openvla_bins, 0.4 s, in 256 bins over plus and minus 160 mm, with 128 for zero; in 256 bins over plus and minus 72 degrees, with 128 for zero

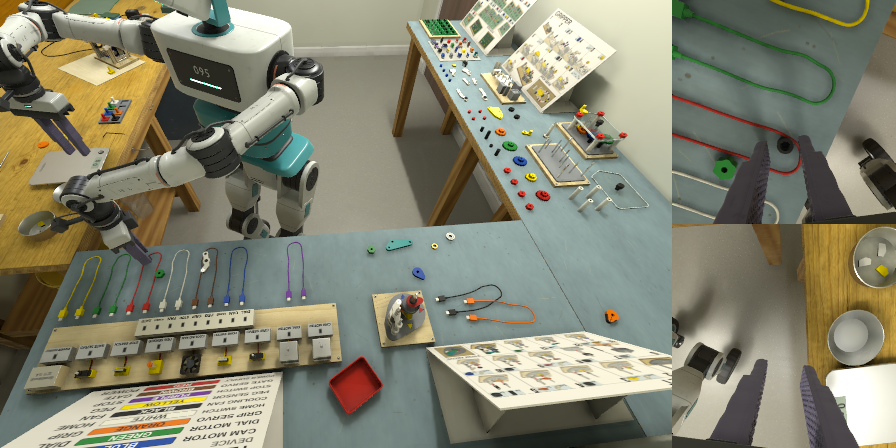R -735 -211 856, -3 59 81, -99 -11 4, 34. L -542 88 849, -2 59 81, -57 -67 47, 30. Base. Camera 782, 2 -59 -81

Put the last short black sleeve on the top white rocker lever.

128 128 128 128 128 128 69 128 130 132 128 128 128 60 128 128 128
